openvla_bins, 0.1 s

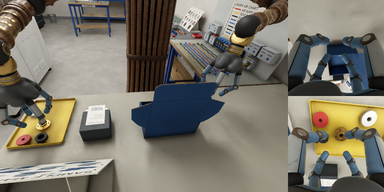R -453 86 572, -6 77 64, 51 -53 68, 69, tips 0 -44 179, 45 0 179, 0 45 179, -45 0 179. L 342 -32 675, -21 84 50, 82 43 -38, 55, tips 0 37 179, 37 0 179, 0 -37 179, -37 0 179. Base. Camera 549, 6 -76 -64

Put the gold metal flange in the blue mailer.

126 125 131 129 127 127 91 128 128 128 128 128 128 128 128 128 128 128 128 128 128 128 128 128 128 71 128 128 128 128 128 128 128 128 128 128 128 128 128 128 128
